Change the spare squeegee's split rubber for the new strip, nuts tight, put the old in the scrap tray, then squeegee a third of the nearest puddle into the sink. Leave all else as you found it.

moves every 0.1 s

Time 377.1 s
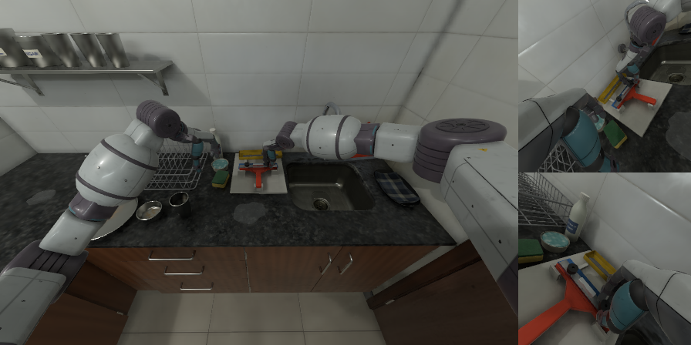C542 R515647428500600500463500593018t522540652i533577654m509579654e604557328 L450611388500600500460500409087t521495653i530389655m506388654e378614287 E500542

R499500500500506500500
R499500499500517500500t501509498i500495499m500495498
R499500499500529500500t501507498i500497499
R499500499500538500500t501509498i500496499e481502508
R498500500500543499500t501511497m500495498
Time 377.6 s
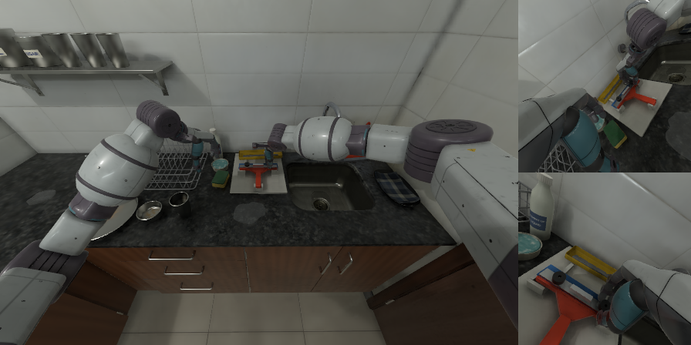C542 R515647428499600500505500600018t521540653i534577654m509579654e600558329 L450611388500600500460500409087t521495653i530389655m506388654e378614287 E500542

R498500501500545499500t501512497i499495499m500494498e464503513
R498500501500545499500
R499500501500545498500i499495499e454507512
R499500500500543498500
R499500500500540498500
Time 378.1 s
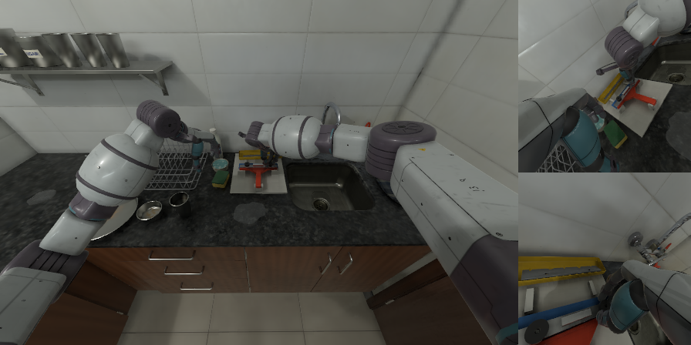C542 R515647429499600500573501568017t521540653i534577654m509579654e581562335 L450612388500600500460500409087t521495653i530389655m506388654e378614287 E500542

R499501500500528498500t501505499i499497499m500497499e464506506
Rt500499500i499500500m500499500
R499500500499500499500i500501500m500501500
R500500499499496500500t500499500
R501500499500481500500i500501500m500501500
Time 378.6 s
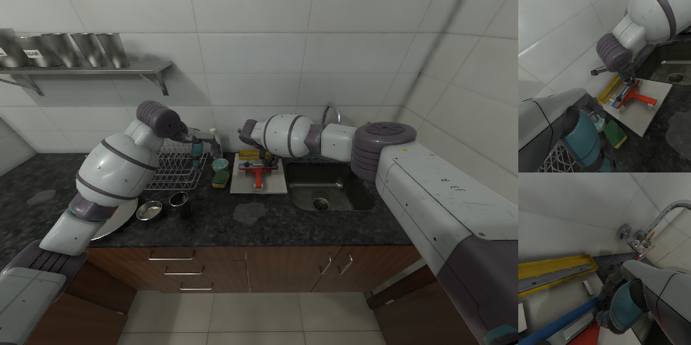C542 R514647429500600500581500558021t521538653i534578654m509580654e573563336 L450612388500600500460500409087t521495653i530389655m506388654e378614287 E500542

R501501499500459500500t500498500i500502500m500502500e545490492
R502501499500444500500t500497500i500504500m500504500
R503499499500441501500t500497500i500503500e558488485
R503500499500445502500m500501500
R501499501500454502500t500498500m500499500e535489488
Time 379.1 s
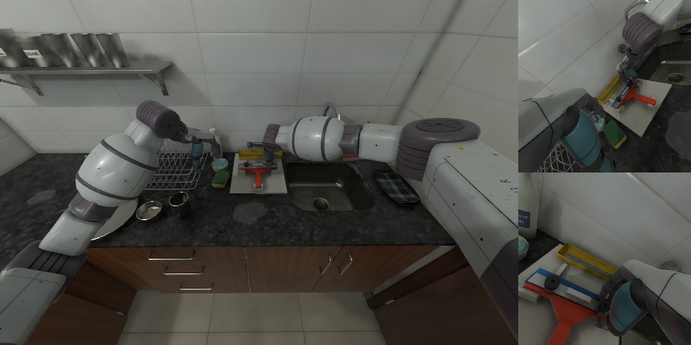C542 R515647428502600499503501600028t521535653i534582654m509584654e596558331 L450611388500600500460500409087t521495653i530389655m506388654e377614287 E500542

R500499501500461502500i500501500m500499500e522488492
R500499501500465502500t501501500i500499500
R501500500500476502500t501504500i500496500m500496500
R501499501500489502500m500495500
Rt500504500i500495500
